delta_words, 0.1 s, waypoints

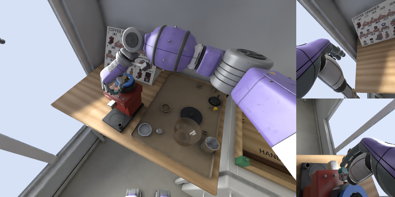R -136 363 337, -5 99 12, -92 0 -40, 10, tips 15 35 124, 24 61 125, 6 59 125, -10 43 56. L -441 163 289, 0 100 9, -3 9 -100, 96, tips 15 12 123, 21 -106 124, 4 -106 125, -13 -107 122. Base. Head 1 51. Camera 580, 0 78 63, 100 0 0

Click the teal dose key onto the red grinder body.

R right 2 down 9 tipaway 0 close 10t501510497i499496499m500494498r500499501 L right 1 near 1 tipnear 1 B500500500 E498498
